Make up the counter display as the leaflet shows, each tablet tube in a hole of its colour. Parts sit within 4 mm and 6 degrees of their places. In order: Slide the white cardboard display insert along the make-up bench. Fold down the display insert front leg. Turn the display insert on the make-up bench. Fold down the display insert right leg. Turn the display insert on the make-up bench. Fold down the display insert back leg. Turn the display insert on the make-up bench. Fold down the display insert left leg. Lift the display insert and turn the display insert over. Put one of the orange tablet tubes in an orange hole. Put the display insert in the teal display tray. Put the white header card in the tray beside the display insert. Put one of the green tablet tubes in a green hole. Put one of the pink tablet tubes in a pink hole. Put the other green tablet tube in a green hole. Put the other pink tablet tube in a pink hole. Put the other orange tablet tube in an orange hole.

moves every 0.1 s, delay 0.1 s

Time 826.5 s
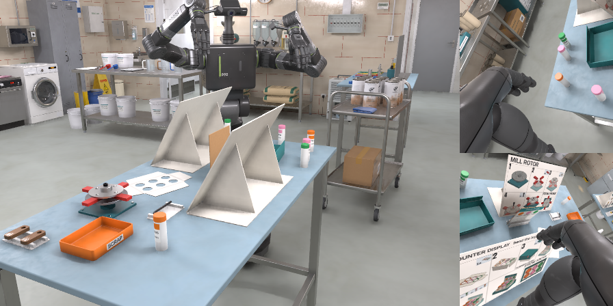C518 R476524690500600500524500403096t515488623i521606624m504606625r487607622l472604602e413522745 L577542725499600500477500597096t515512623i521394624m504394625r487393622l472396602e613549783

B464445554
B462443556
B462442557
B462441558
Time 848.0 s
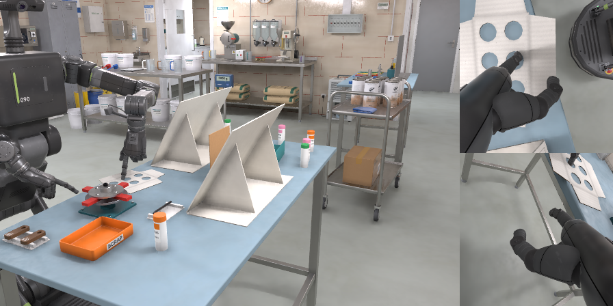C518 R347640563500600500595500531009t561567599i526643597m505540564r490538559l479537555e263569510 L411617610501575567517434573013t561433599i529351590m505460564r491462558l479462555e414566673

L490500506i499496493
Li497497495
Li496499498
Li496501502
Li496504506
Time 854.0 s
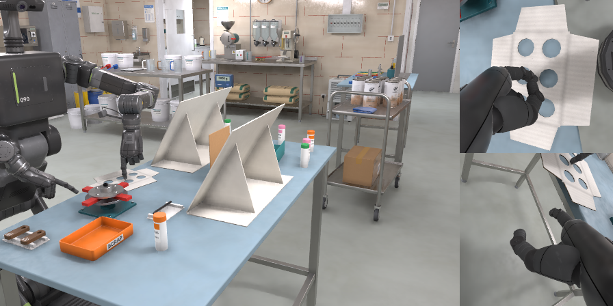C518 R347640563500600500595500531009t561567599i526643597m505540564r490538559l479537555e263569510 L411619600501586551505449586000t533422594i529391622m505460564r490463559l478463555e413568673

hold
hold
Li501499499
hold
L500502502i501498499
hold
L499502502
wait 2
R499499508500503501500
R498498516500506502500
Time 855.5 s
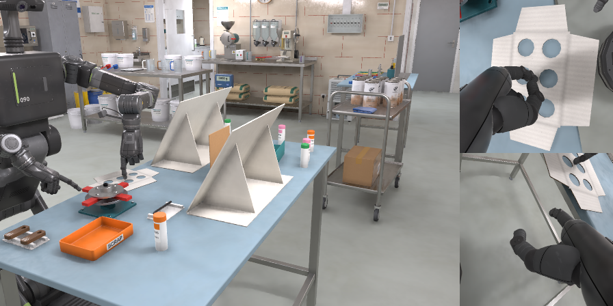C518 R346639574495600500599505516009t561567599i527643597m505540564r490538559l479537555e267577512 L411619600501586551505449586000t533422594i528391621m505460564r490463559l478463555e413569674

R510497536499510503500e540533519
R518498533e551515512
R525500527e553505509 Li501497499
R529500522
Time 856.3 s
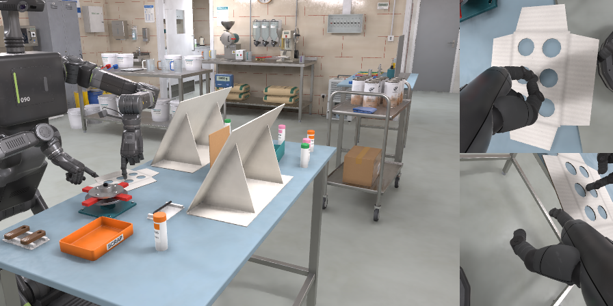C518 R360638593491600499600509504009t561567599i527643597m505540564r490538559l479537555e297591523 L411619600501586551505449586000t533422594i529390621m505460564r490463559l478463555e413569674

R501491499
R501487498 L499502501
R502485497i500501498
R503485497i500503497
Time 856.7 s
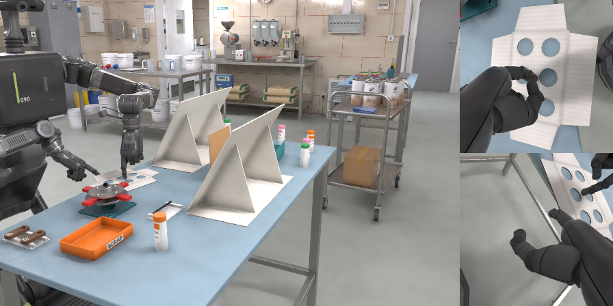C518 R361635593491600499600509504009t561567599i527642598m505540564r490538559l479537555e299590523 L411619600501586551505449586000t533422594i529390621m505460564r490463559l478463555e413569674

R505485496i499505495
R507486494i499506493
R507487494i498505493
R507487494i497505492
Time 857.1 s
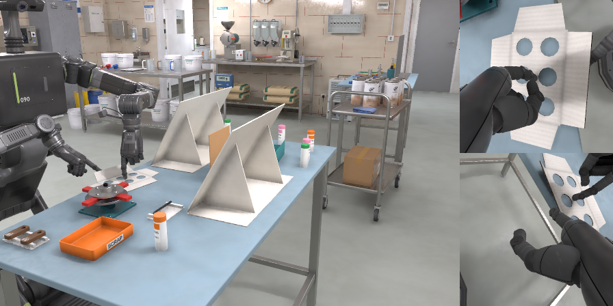C518 R363630591491600499599509505010t561567599i527645596m505540564r490538559l479537555e301587521 L411619600501586551504449586000t533422594i528389621m505460564r490463559l478463555e413569674

R506488494 Li502500500
R506489494 L499502502
R506491494 L499502502
R506493494i499505493 Li502501500
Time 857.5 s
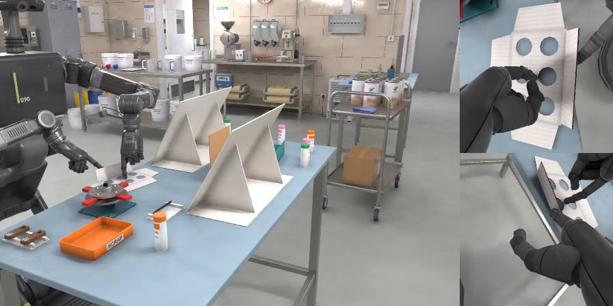C518 R365626589491600499599509505010t561567599i526645596m505540564r490538559l479537555e302584520 L411618600501586550504449586000t533422594i528388621m505460564r490463559l478463555e413569674

R507494494i500505493
R507495494i501505493 Li502502500
R507497495i500505492 Li502503501
R505499496 Li501502501
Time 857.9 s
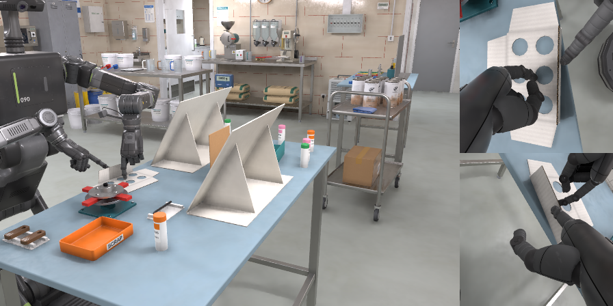C518 R368624586491600499599509505011t561567599i528648592m505540564r490538559l479537555e303582519 L411619600501586551504449586000t533422594i529389620m505460564r490463559l478463555e413569674

R503499497i499504493
Ri498505492 Li500502501
Ri497505492 L498502502i500503501
Ri496504493
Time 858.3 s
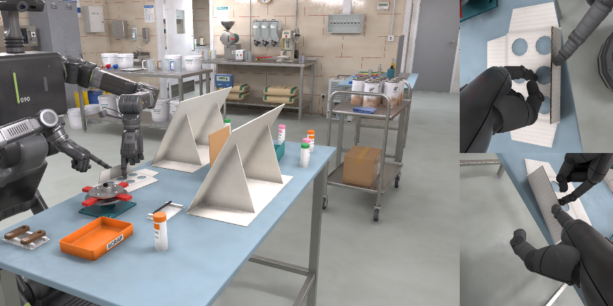C518 R369624585491600499599509505013t561567599i528650588m505540564r490538559l479537555e303582518 L411619600501586551504449586000t533422594i529389621m505460564r490463559l478463555e413569674

Ri496500500 L499502502
Ri497496506
Ri498494509
R499501502i500492511
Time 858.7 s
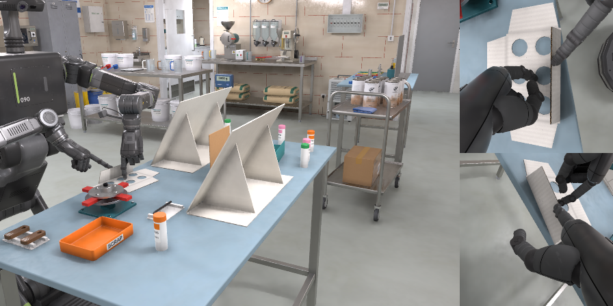C518 R369624586492600499600508505013t561567599i526650588m505540564r490538559l479537555e303582518 L411619599501586551505449586000t533422594i529390621m505460564r490463559l478463555e413569673

R497503504i501494509 Li500503501
R493505507i501495506
R490506510i503498503
R488505513i504496504 L499501502
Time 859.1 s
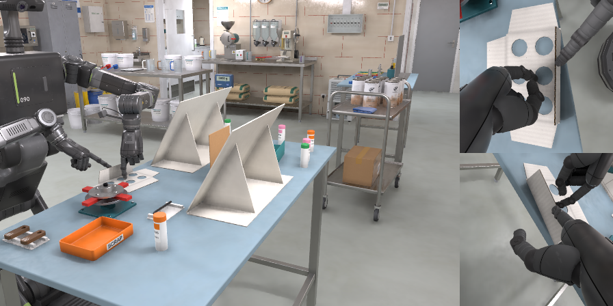C518 R368624587494600500600506504012t561567599i526648591m505540564r490538559l479537555e302582519 L411619599501586551504449586000t533422594i529390621m505460564r490463559l478463555e413569673

R487504513i504493509 L500498502
R487502511i503492510 L501498501i500502501
R486500510i498489512 L502499498500500500500i500500501
R486498508i497497503 L502500497i500498500
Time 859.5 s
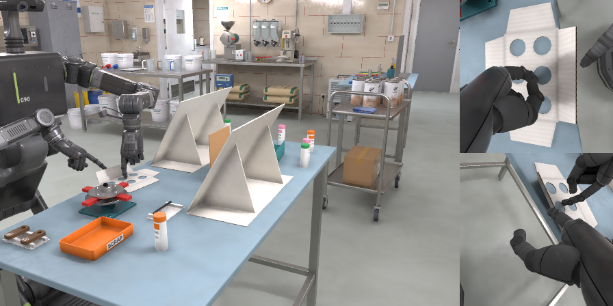C518 R364625591493600500600507504009t561567599i530642599m505540564r490538559l479537555e303585520 L412619600501586552505448585000t533422594i529392622m505460564r490463559l478463555e413568673

R488497506i497502497 Li500498499
R492497503i498506494 Li500498499
hold
L499499500i500497499
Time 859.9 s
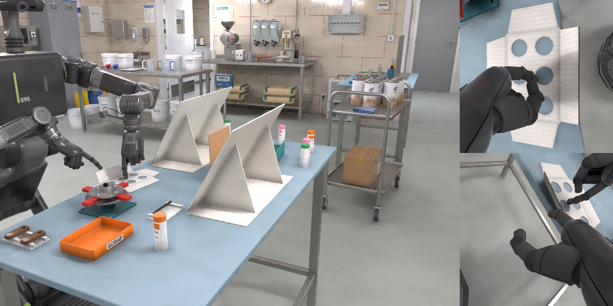C518 R360624593492600500600508504009t561567599i527643598m505540564r490538559l479537555e303586521 L412619599501586551505449586000t533422594i529392622m505460564r490463559l478463555e413568673

Ri500500499
hold
Li500498499
hold
Rt501500500
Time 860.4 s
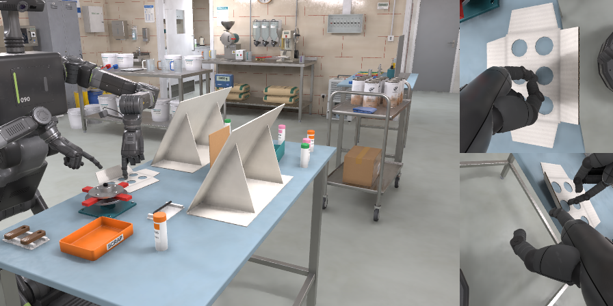C518 R360624593491600500600509504009t561567599i527643597m505540564r490538559l479537555e303586521 L412619599501586551505449586000t533422594i529390621m505460564r490463559l478463555e413568672

Rt503503498m500499506r500500501
Rt505517489m500504534r500497516l501499504
Rt500529480m499544561r498520553l498504530
Rt496531477m499603540r493574557l488536549
Rt490523482m499608506r493607524l479578532
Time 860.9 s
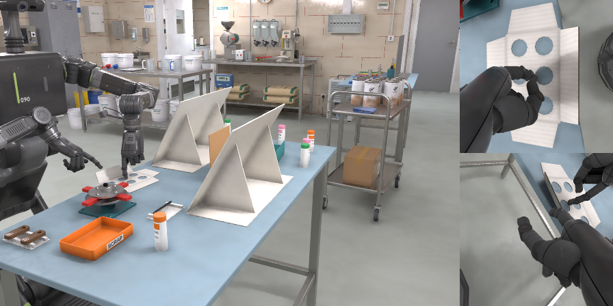C518 R360624593491600500600509504000t566587586i527643596m505556614r490539594l478535572e303586521 L412619599501586551505449586000t533422594i529390621m505460564r490463559l478463555e413568672

Rt491511492m500573478r494590489l483578506
Rt493504499l490549486
Rt497502500m500507493l500515489
Rt499500501m500503497r500505495l500508493
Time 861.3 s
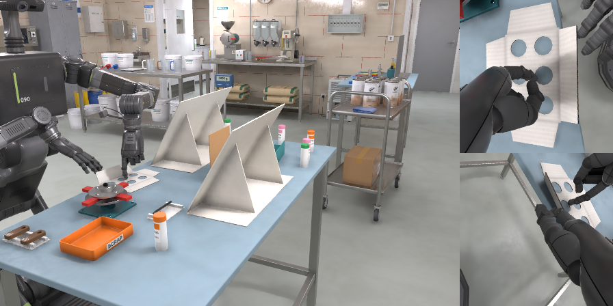C518 R360624593491600500600509504028t556604574i527643596m504651604r482642601l460616592e303586521 L412619599501586551505449586000t533422594i529389621m505460564r490463559l478463555e413568672

Rt499500501r500503496l501506494 Li500501500
Rt499500500l500504496
Rt501500500r500501498l500502497
Rt500500499r500500499l499502498
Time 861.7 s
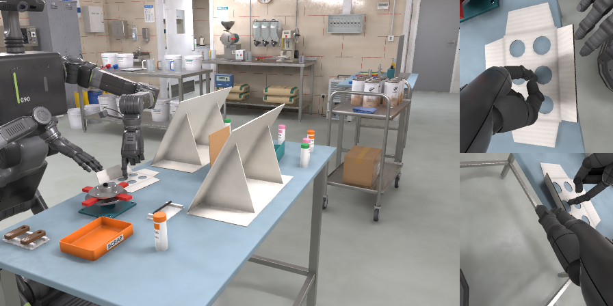C518 R360624593491600500600509504029t555604575i527643596m504653602r482645597l461621587e303586521 L412619599501586551505449586000t533422594i529390621m505460564r490463559l478463555e413568672

Rr500500501 Li500501501
Rl500502498 L499496500
Rl500501498 L499494499
L498494494
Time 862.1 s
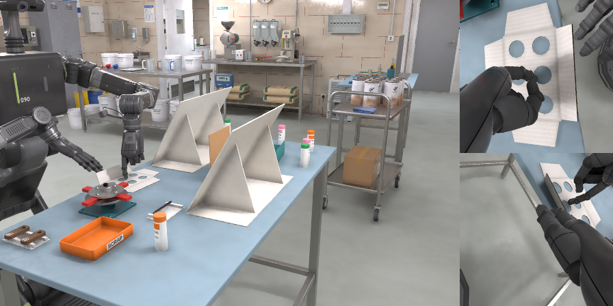C518 R360624593491600500600509504029t555604574i527643596m504653602r482645598l460624585e303586521 L412618599501586551505449586000t533422594i529391622m505460564r490463559l478463555e413568672

Rr500501499 L497497488499500500500i500499500
Rr500500499l500501499 L497498484
L497499484
L497500489
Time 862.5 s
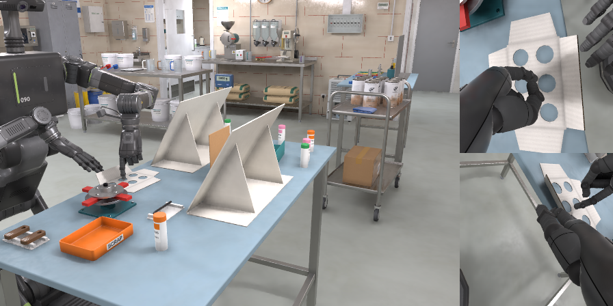C518 R360624593491600500600509504029t555604574i527643596m504653602r482645598l460622586e303586521 L411617594501586551505449586000t533422594i529390622m505460564r490463559l478463555e413568669

Rl499502498 L498502494499500499500
L499502498
hold
L499499500
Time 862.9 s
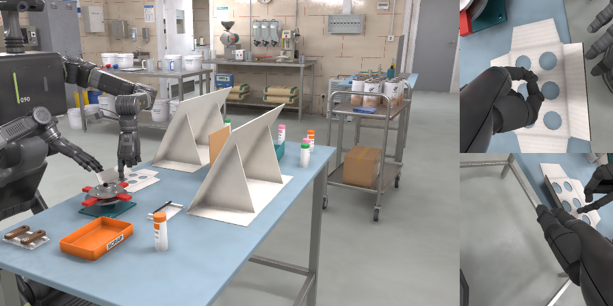C518 R360624593492600500600508504029t555604574i527643596m504653602r482645597l460623585e303586521 L411618591502587550504450586000t533422594i529390622m505460564r490463559l478463555e412568666

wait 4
L499499500
hold
hold
hold
L499501501
L499505501
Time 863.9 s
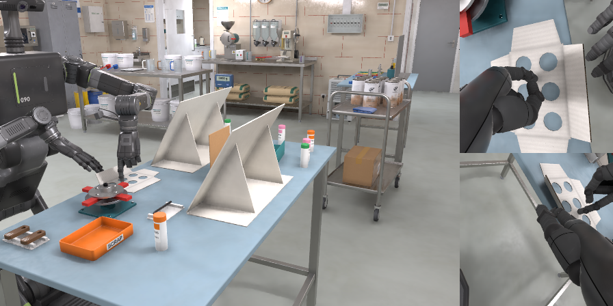C518 R360624593491600500600509504029t555604574i527643596m504653602r482645597l460623585e303586521 L411618591502587550504450586000t533422594i529390622m505460564r490463559l478463555e412568665

L499508501
L500508501i500499499
Li500498499
Li500498499
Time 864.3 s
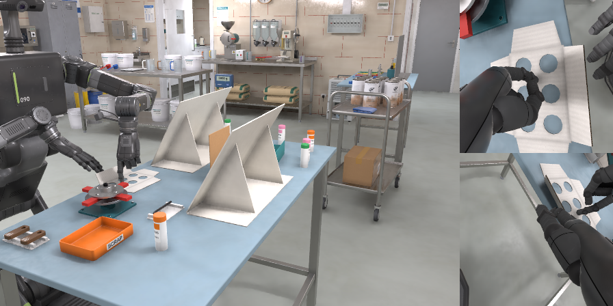C518 R359624593492600499600508504029t555604574i527643596m504653602r482645597l460623585e303586521 L410619590502588548504452588000t533422594i528393622m505460564r490463559l478463555e412569665

L500506503503500500500i501496498
hold
Li501495498
hold
hold
Li501495498
Li501494498
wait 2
R503502502500502500500 Li500495499
R505504504500505501500 Li500494498
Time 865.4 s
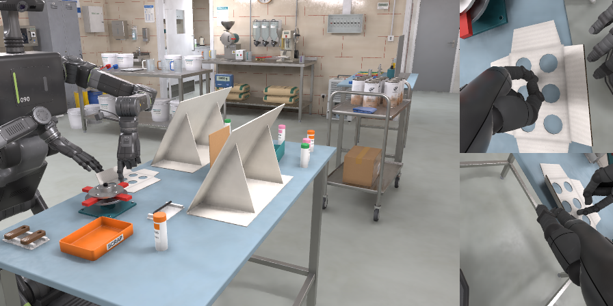C518 R360624593492600499600508504029t555604574i527643596m504653602r482645597l460623585e303586521 L411619590502588548505452588000t533422594i529392622m505460564r490463559l478463555e412569666

R508506506500509501500
R511508507500511501500 Li501493497
R512509508500512501500r500500501e512516519
R512509508500512501500 Li501492497
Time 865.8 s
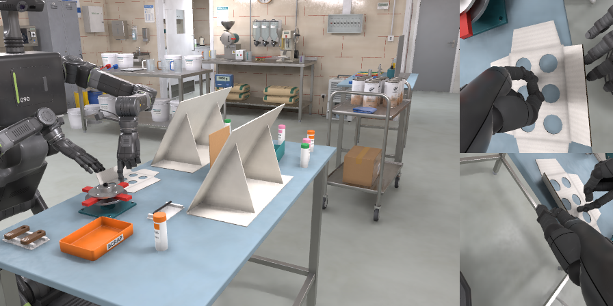C518 R362626595490600501599510494029t555604574i527643596m504653602r483645597l460623585e307589525 L410619590502588548505452588000t533422594i528392622m505460564r490463559l478463555e412569666

R510507507500510500500e512508514
R508504504500507500500 Li501492497
R507498501500504500500r500501499e511494501 Li501492497
R505493498r500500499 Li501492497
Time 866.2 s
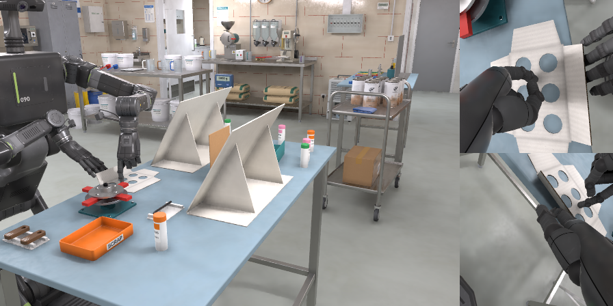C518 R367630598490599502597510480029t555604574i527643596m504653602r483645598l460623585e311593531 L411619590502588548505452588000t533422594i529391622m505460564r490463559l478463555e412569666

R504487497l501500500e510487495
R504485497r500499501l500501499e511484494
R506487496r499502498e511482493 Li501491496
R507491495r499502498
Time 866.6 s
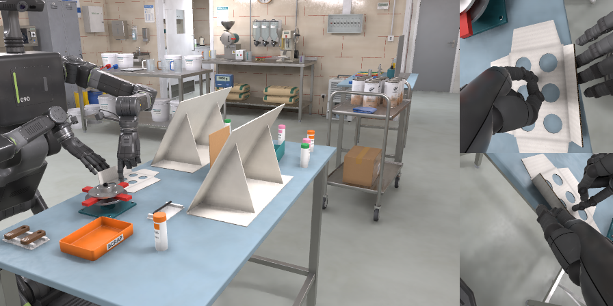C518 R368626597490599502597511479029t555604574i527643596m504653602r483643599l460623586e315588529 L411619590502588548505452588000t533422594i529391622m505460564r490463559l478463555e412569666

R508494494m500501499
R509496494r499502497
R509497494r499503496
R508498495
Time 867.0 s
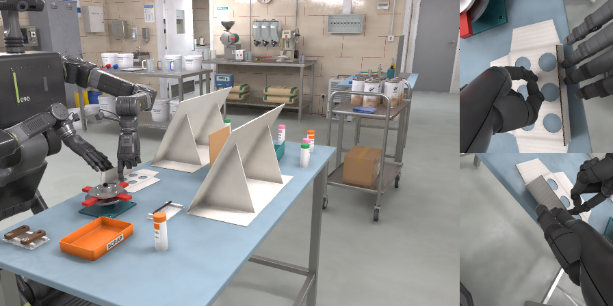C518 R371623596489599502597511479028t555604574i527643596m505651604r483644599l460624584e317584528 L411619590502588548505452588000t533422594i528390621m505460564r490463559l478463555e412569666

R507499495m500503497
R507501495m499504496
R506501495r501500500
R505501496m499505494r500499501
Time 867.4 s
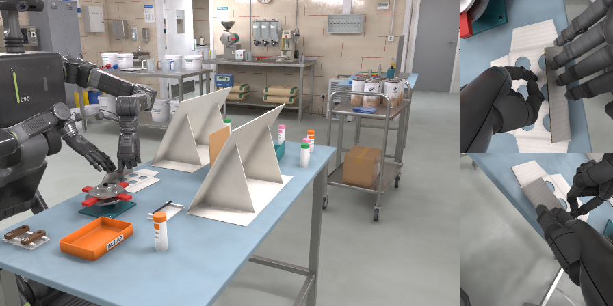C518 R374623594490599502597511479028t555604574i527643596m505651605r482646596l460624584e317583527 L411619590502588548505452588000t533422594i528390621m505460564r490463559l478463555e412569666

R503501498r500499502 Li502492496
Rm498503496
Rr500499501
hold
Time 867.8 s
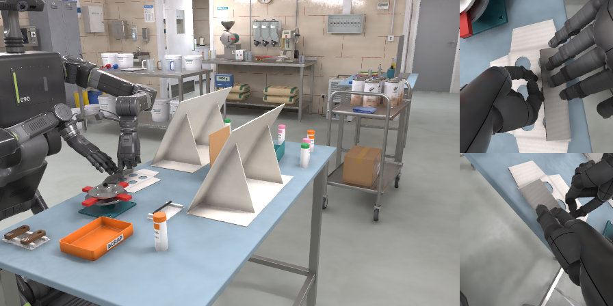C518 R375623593490599502597510479030t555604574i527643596m505654601r482646597l460624584e317583527 L411619590502588548505452588000t533422594i529390621m505460564r490463559l478463555e412569666

hold
R498499500m499501499
R495499501m499500500
R493499503
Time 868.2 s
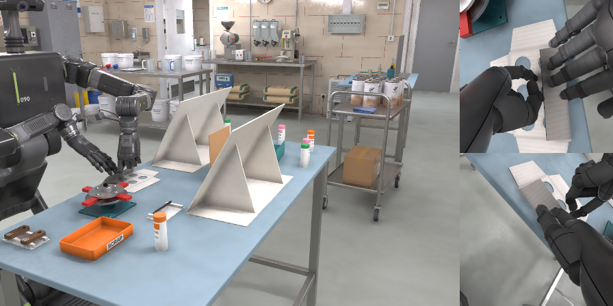C518 R375623593490599502597510479030t555604574i527643596m504655600r482645597l460624584e317583527 L411619590502588548505452588000t533422594i529390621m505460564r490463559l478463555e412569666

R492499504 Li501493497
R492499505m499499502
R492500504m499498502
R492501505
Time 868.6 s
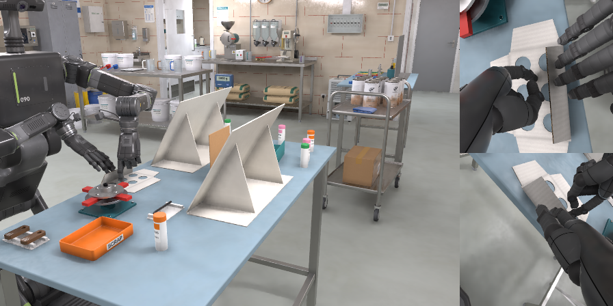C518 R372623595490599502597510479030t555604574i527643596m504655600r482645597l460624584e317584527 L411619590502588548505452588000t533422594i529390621m505460564r490463559l478463555e412569666

R490502505m500500499 Li501493498
R486500506m500500501
R483497506m500500501e502497499
R487497504m501499501 Li501492496
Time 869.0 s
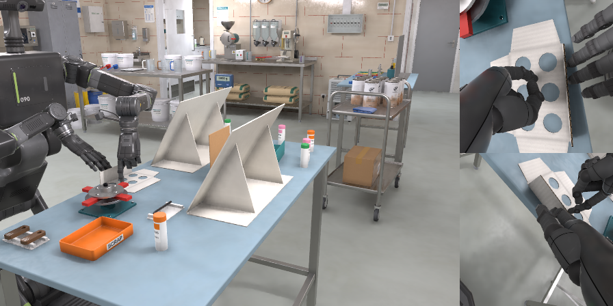C518 R368623597490599502597510479030t555604574i527643596m504654601r482645597l460624584e317585528 L411619590502588548505452588000t533422594i529390622m505460564r490463559l478463555e412569666

Rm501500499 Li501493497
Rm501502497
Rm500503497 Li502492497
Li502491496
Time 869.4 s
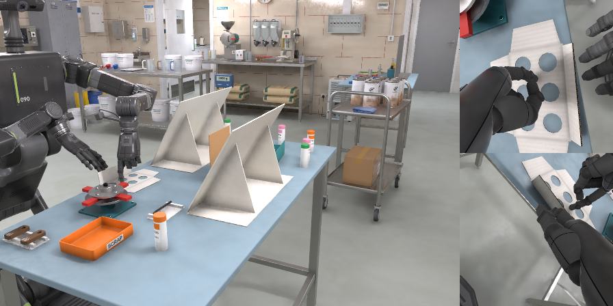C518 R365623598490599502597510479028t555604574i527643596m504651605r482645597l460624584e318584528 L411619590502588548505452588000t533422594i529390622m505460564r490463559l478463555e412569666

L499506502i501493497
Rm500501498 Li501495497
R500500499m500500499 Li501494497
Rm500499500 Li501493496
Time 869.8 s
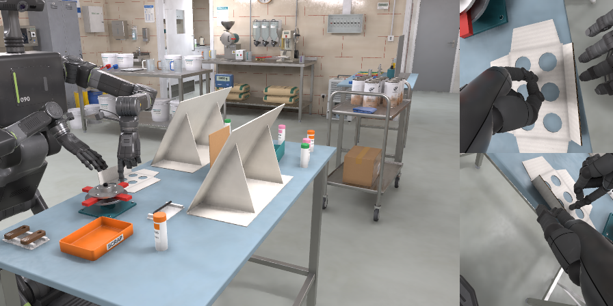C518 R365623598490599502597511479030t555604574i527643596m504654601r482645597l460624584e318584528 L411619591502588548505452588000t533422594i529390622m505460564r490463559l478463555e412569666

R500500499m500499501 Li502492496
hold
hold
R506502499
R512504497 Li501493497
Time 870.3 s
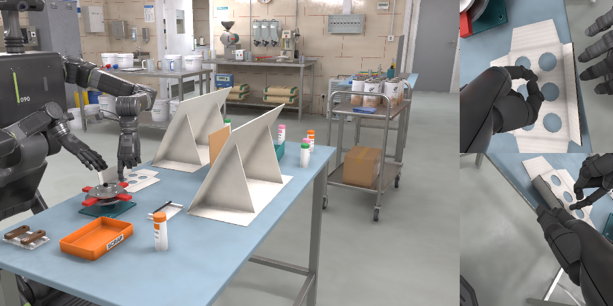C518 R365623598490599502597511479029t555604574i527643596m504653602r482645597l460624584e317584528 L411619591502588548505452588000t533422594i529390621m505460564r490463559l478463555e412569666

R514502495
R513497494
R512496493
R512497492
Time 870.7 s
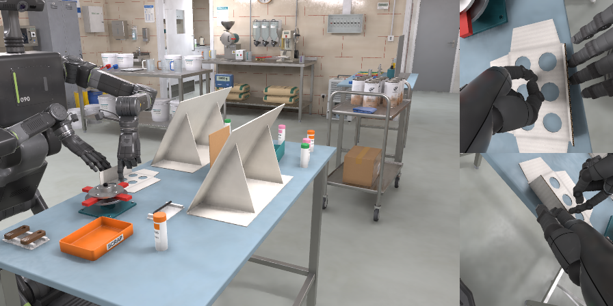C518 R370624597489599502597511479029t555604574i527643596m504653603r482644598l460624584e318583527 L411619591502588548505452588000t533422594i529390621m505460564r490463559l478463555e412569666

R512499492
R511500492
R509502493m499503497
R508503494m499504496 Li502494498
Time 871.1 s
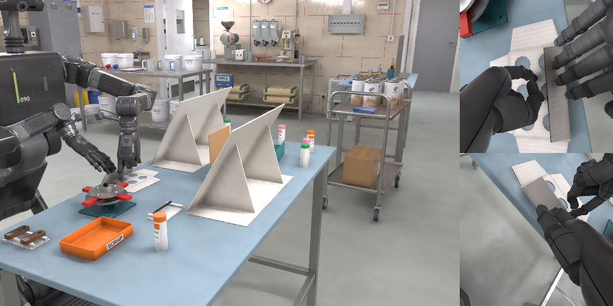C518 R374623594490599502597511479028t555604574i527643596m505651605r482644598l460624584e319581526 L411619591502588548505452588000t533422594i529390621m505460564r490463559l478463555e412569666

R507504496m498504496
R505504497m498503497
R503504498
R502504498m499500500
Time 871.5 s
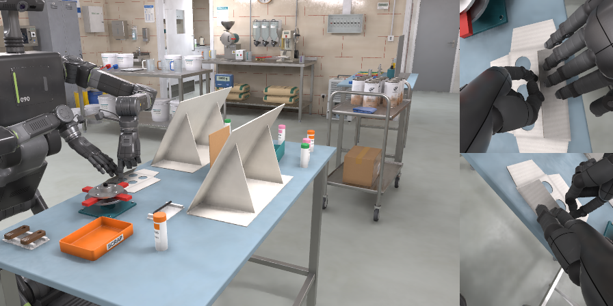C518 R377625592490599502597510479030t555604574i527643596m504655601r482645598l460624584e318581526 L411619591502588548505452588000t533422594i529390622m505460564r490463559l478463555e412569666

Rm499499501
hold
hold
R499499500501501501500m499500499
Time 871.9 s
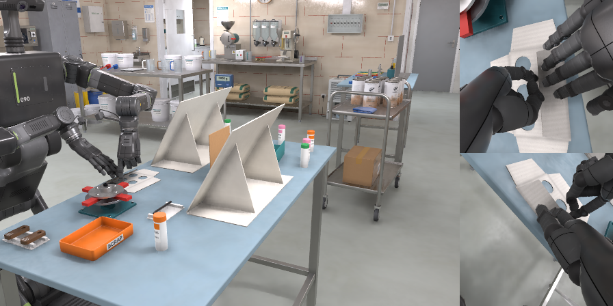C518 R377626592490600502597510479030t555604574i527643596m504655601r482645598l460624584e318581526 L411619591502588548504452588000t533422594i529390622m505460564r490463559l478463555e412569666

R498497501
R496495502m499500499
R494494503m499499501
R491495505m499499500
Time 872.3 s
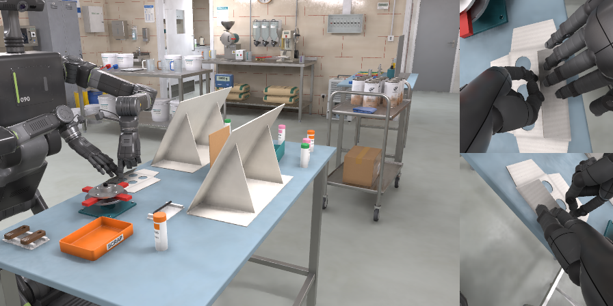C518 R376624593490599503597511478030t555604574i527643596m504655599r482645598l460624584e318581526 L411619590502588548505452588000t533422594i529390622m505460564r490463559l478463555e412569666

R489496506 Li501493497
R489498506m499499501
R489499506m500497504
R490501506 Li501493496
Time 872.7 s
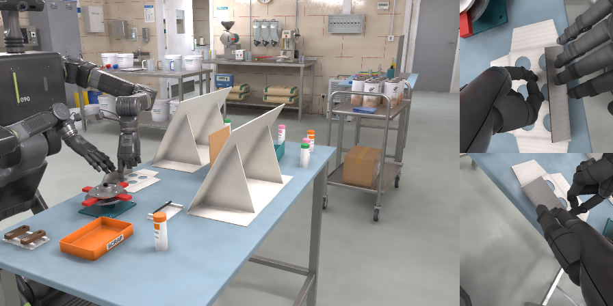C518 R372623595490599503597511478030t555604574i527643596m504654599r482645598l460624584e318581526 L411619591502588548505452588000t533422594i529390622m505460564r490463559l478463555e412569666

R490502506m500497504
R490500505m500501500 Li501494496
R490497504 Li501495498
R493496502 Li501493497
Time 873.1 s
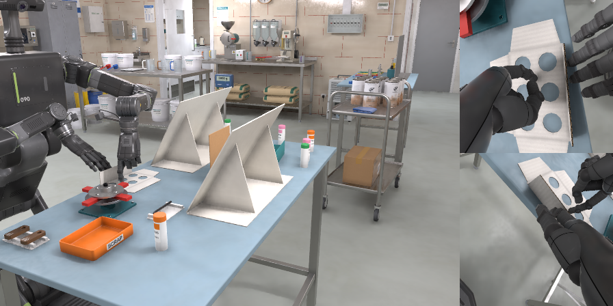C518 R368623597490599503597511478029t555604574i527643596m504653603r482645598l460624584e318583527 L411619590502588548505452588000t533422594i529390620m505460564r490463559l478463555e412569666

R496498501m501500500 Li501492497
Li501493497
R500500500
hold
R503501499 Li501492498
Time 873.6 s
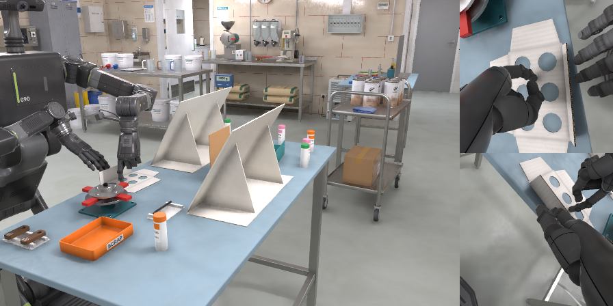C518 R367623598489599503597511478029t555604574i527643596m505653602r482645598l460624584e318583527 L411619591502588548505452588000t533422594i529390620m505460564r490463559l478463555e412569666

R507502498500499499500
R511502496 Li501493498
R513500493 Li501494497
R513498491 Li502493497
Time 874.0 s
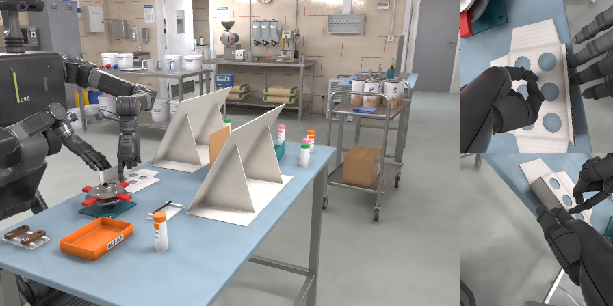C518 R369624597490599503597510479029t555604574i527643596m505653602r482644598l460624584e319582527 L411619591502588548505452588000t533422594i529389622m505460564r490463559l478463555e412569666

R513498491 Li502494497
R513500492m499502498 Li501494498
R512503492 Li502493497
R511505492m498503497 Li501494497
